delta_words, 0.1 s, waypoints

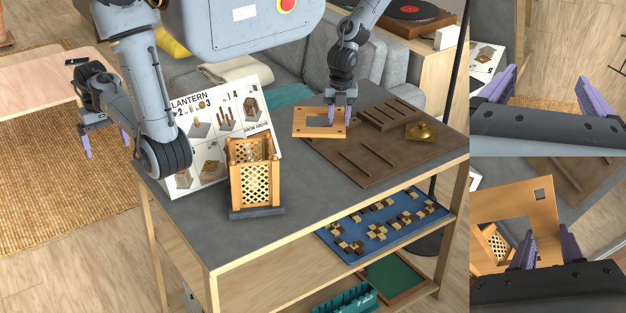R 267 913 1427, 0 100 0, 99 0 -13, 37. L -389 834 1230, 0 100 0, -88 0 -48, 94. Base. Camera 1966, -3 59 81, 100 5 0

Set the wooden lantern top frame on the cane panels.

R left 34 near 9 cw 1 close 10 L down 1 B500500500
